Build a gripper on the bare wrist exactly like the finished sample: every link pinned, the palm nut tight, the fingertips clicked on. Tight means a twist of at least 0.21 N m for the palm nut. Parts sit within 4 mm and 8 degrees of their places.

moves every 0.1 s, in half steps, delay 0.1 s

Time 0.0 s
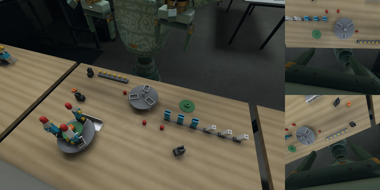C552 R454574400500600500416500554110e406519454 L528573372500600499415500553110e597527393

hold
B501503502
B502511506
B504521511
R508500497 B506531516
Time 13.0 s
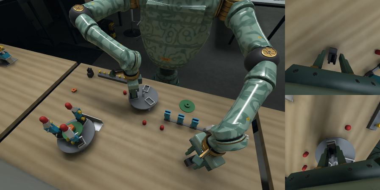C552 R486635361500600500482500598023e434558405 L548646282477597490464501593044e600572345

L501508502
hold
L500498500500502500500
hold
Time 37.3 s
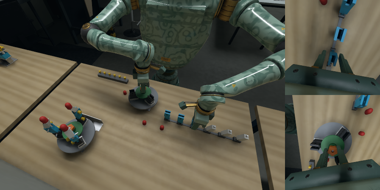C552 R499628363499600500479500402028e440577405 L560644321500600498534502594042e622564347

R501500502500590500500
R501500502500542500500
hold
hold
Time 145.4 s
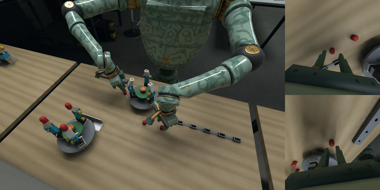C552 R472643377530595505483500599022e417561427 L522644319501600498457502590040e587570345

L502532499
L502528499
L501524502
L501518502
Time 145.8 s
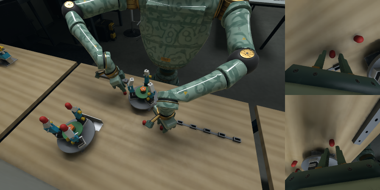C552 R472643377530595505483500599022e417561427 L522651319501600499457502590040e586574346

L500508500
hold
hold
L501500502500500500460
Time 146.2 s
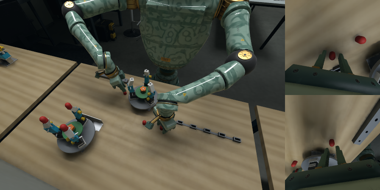C552 R472643377530595505483500599022e417561427 L522652319501600498457502590040e586575347

hold
hold
hold
L500496500
L500482500e502482495
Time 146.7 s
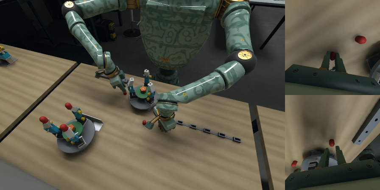C552 R472643377530595505483500599022e417561427 L522652319501600498457502590016e586575347

L501462502
L496428508
L495398515
L489382528
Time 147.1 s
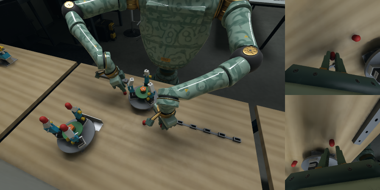C552 R472643377530595505483500599022e417561427 L522640320500600498457502590016e588566344

L484374538
L477374552
L473384564501502497500
L466398579
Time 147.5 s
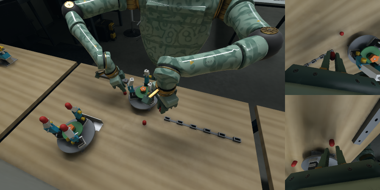C552 R472643377530595505483500599022e417561427 L518614329500600498457502590016e588549344

L461418589
L462450587
L468478574
L481504546
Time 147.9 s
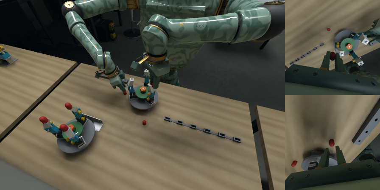C552 R472643377530595505483500599022e417561427 L510599347501600497457503590016e580539347

L491518521
L498514505
hold
hold
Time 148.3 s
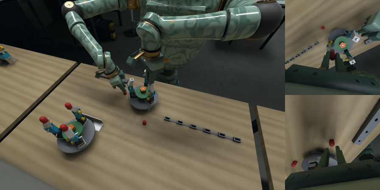C552 R472643377530595505483500599022e417561427 L508602351501600498457502590018e579540347

hold
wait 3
L503500501
hold
hold
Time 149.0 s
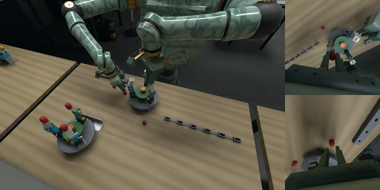C552 R472643377530595505483500599022e417561427 L508602351501600498457502590018e579540347

hold
R501502502500500500519 L500500500
R500506500 L500504500
R500510500 L501508502499500503500
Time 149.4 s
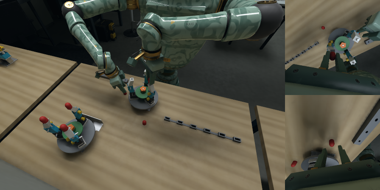C552 R472643377530595505483500599041e417561427 L508602351501600498457502590019e579540347

R500512500 L503508501
R501510502499498498500 L503506501
R501510502 L501506502
R500510500 L501508502
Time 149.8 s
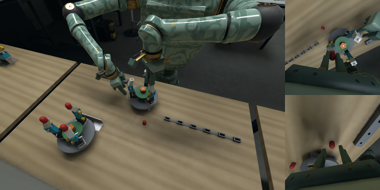C552 R472646377531595505482500598041e417563427 L508604351499600497457502590019e580541347

R500512500 L500510500
R500510500 L502512499
R500510500 L502514499
R500512500 L502516499
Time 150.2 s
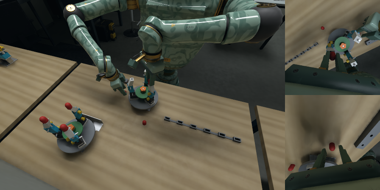C552 R472648377531595505482500598041e418564427 L508605352499600497457502590019e580542346

R502512499
R502510499 L502510499
R500510500 L502500499
R500508500 L500498500
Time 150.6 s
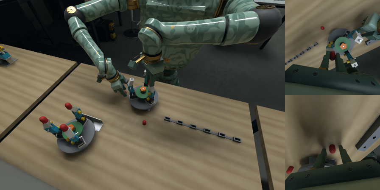C552 R472651377531595505482500598041e418565426 L508606352499600498457502590019e580542346

L500498500
hold
hold
hold
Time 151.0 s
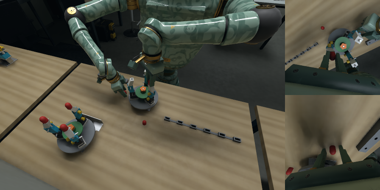C552 R472652377531595505482500598041e418566426 L508606351499600498457502590019e579542346

hold
hold
R501500502500500500460 L501498502500500500522
hold
hold
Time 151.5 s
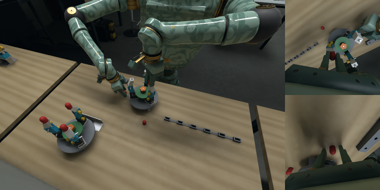C552 R472652377531595505482500598019e418566426 L508605351499600498457502590038e579542346

hold
L500492500
L501480502
R500494500 L500462496
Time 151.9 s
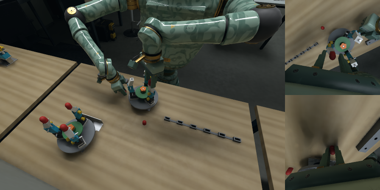C552 R472652377531595505482500598016e418566426 L508604351499600498457502590041e580541347

R500484500 L496444482
R503468501 L490450461
R504452500 L480478437
R511434500 L478522425
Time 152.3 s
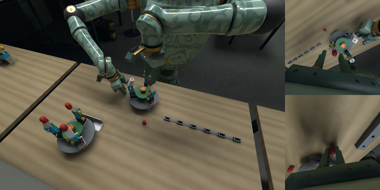C552 R472647377531595505482501598018e417562427 L506594345499600498457502590041e578537348

R518416497 L481568428
R527406498 L484600442500500500500
R536404499 L488616457
R544408498502500499500 L493620471
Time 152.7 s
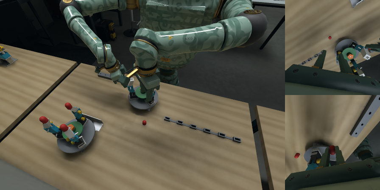C552 R477628377530595505482501598018e417553427 L502610331501600499457501590041e571552348

R552412497503502501500 L495620481
R557418498e523454470 L498606488
R563424498 L498590494
R565434497 L499566498
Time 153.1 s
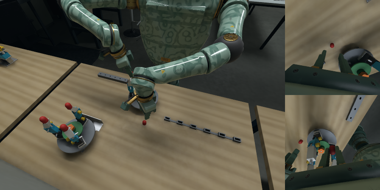C552 R488609376530595505483500599019e422544421 L501634327501600499457501590041e568567351

R561448498 L500542500
R555466499 L500524500
R544486498
R530502499
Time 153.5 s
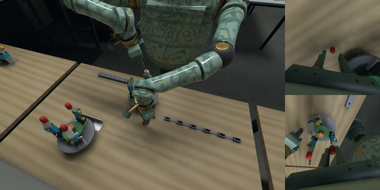C552 R501600375530595506483500599019e428540414 L501643326500600499457501590041e567571352

R513512500
R503512501
hold
hold
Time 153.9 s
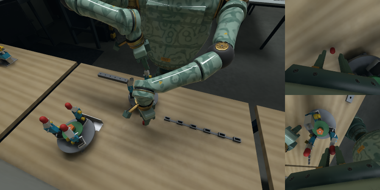C552 R504602375530595506483500599019e429541413 L501643326500600498457502590041e567571352

hold
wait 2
R500500500 L501502502
R502504499 L501506502
R503506501 L501510502
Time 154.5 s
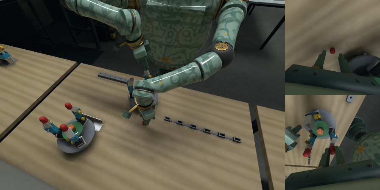C552 R504602375530595505483500599019e429541413 L501644326500600498457502590041e567571352

R503508501 L500510500
R501508502 L500510500
R501506502 L501510502
R501508502 L501510502
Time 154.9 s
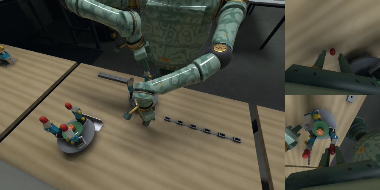C552 R504604375530595505483500599019e429542412 L501646326500600498457502590041e566573352

R501510502502500499500 L500510500
R499512503 L500510500
R499514503 L500510500
R501514502 L500510500
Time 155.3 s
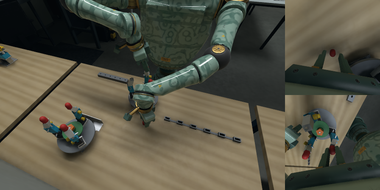C552 R504605375531595506483500599019e428543412 L502649326500600498457502590041e566574353

R501516502 L500510500
R501510502 L500510500
R501502502 L500510500
R501498502 L501510502
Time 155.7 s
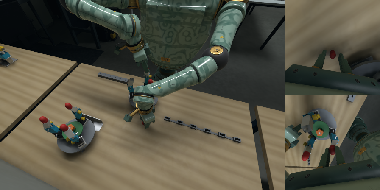C552 R504605375531595506483499599019e429543412 L501651326500600498457502590041e565576354

R501498502
L500500500
hold
hold
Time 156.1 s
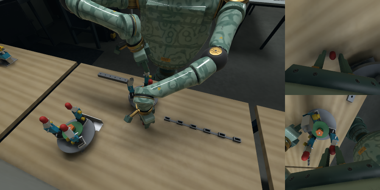C552 R504605375530595506483499599019e429543412 L501652326500600498457502590041e565576354

R501498502500500500521 L501500502500500500460
hold
hold
R500500500
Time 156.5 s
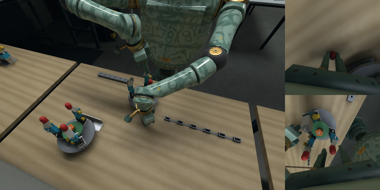C552 R504605375530595506483499599040e429543412 L501652326500600498457502590016e565576354

R500498500 L500496500
R501484502 L500484500e499484496
R497466503 L501468502e505474490
R481448507499500503500 L500440504
R457440512498500505500 L497412510
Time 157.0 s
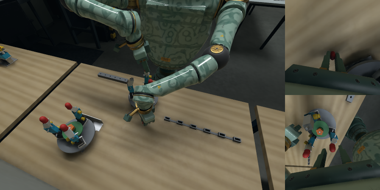C552 R503600375530595506483499599040e428539414 L501647326500600498457502590016e567571352

R417452523498500511500 L493390515
R384472533496500518500 L491380522
R368488537496500523500 L488380530
R365498538497500525500e464480591 L485382540
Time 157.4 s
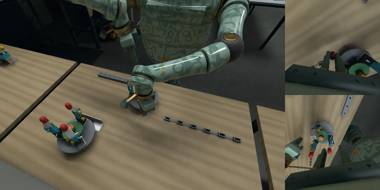C552 R483591381521598503483501599040e418534431 L500623330500600498457502590016e569556349

R368504537497500525500e470490586 L479390553
R372506535497500525500 L473400566
R386508532499500520500 L465422584
R409508526500500513500 L461454594
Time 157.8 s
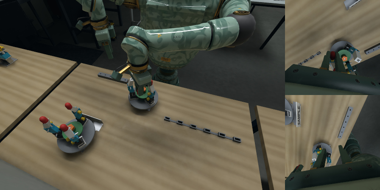C552 R455592388505600500483501599040e412534450 L494600342499600498457502590016e565542352

R438504517 L467490583
R461502510500500504500 L475514565501500502500
R482500504 L486524537
R496500501 L495522515
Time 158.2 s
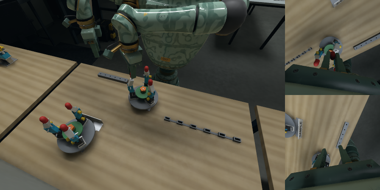C552 R443593392501600499483501599040e411536456 L487599359499600498457502590016e560541355

L500514504
hold
hold
hold
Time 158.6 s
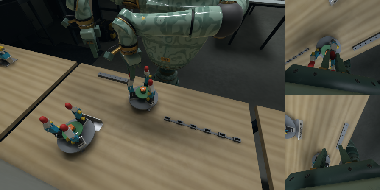C552 R443593392500600500483500599040e411536456 L487602360499600498457501590018e559542355

hold
L502502499
L502506499
L502510499500502500500
L500510500
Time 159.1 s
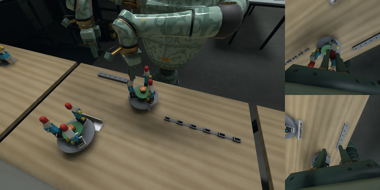C552 R443593392500600500483500599040e411536456 L487603359499600498458501591019e559543355

L501510502
L501512502
L500514500
L500518500
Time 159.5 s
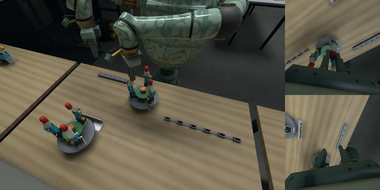C552 R443593392500600500483500599040e411536456 L487605359499600498458501591019e559544355

hold
L500508500
L500498500
hold
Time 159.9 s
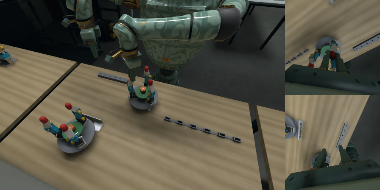C552 R443593392500600500483500599040e411536456 L487606359499600498458501591019e559545355

hold
L501498502500500500521
hold
hold
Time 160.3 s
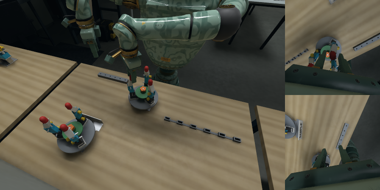C552 R443593392500600500483500599040e411536456 L487605359499600498458501591040e559545355

hold
L502496499
L502484499
L504468500
L521448499
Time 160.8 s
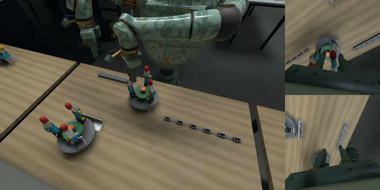C552 R443593392500600500483500599040e411536456 L487603359499600498458501591040e560542355

L545438494
L582446486
L613462481
L629476479
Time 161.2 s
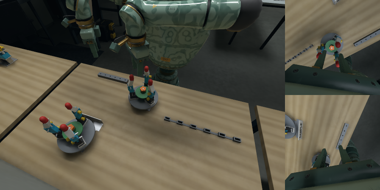C552 R443593392500600500483500599040e411536456 L500592357498600498458501591040e576534349

L635486479
L636494481
L633498480
L632504480502500495500
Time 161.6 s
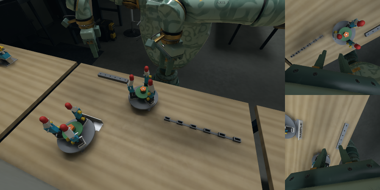C552 R443593392500600500483500599040e411536456 L529589353498600498458501591040e605532346

L630508481
L611512484
L588516488
L559514491
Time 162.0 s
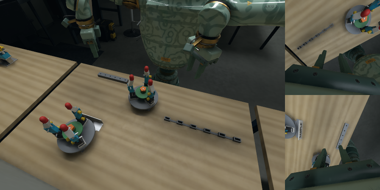C552 R443593392500600500483500599040e411536456 L555591349499600498458501591040e629537351

L534510494
L516506498
hold
hold
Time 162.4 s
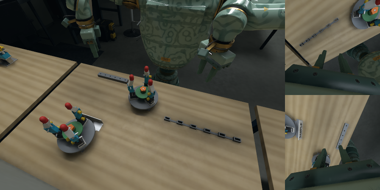C552 R443593392500600500483500599040e411536456 L561593348500600499458501591040e633538353

hold
hold
hold
hold
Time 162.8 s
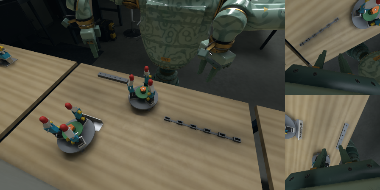C552 R443593392500600500483500599040e411536456 L561593348500600499458501591040e633538353

hold
hold
hold
hold
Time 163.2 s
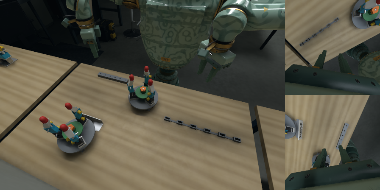C552 R443593392500600500483500599040e411536456 L561593348500600499458501591040e633538353

done
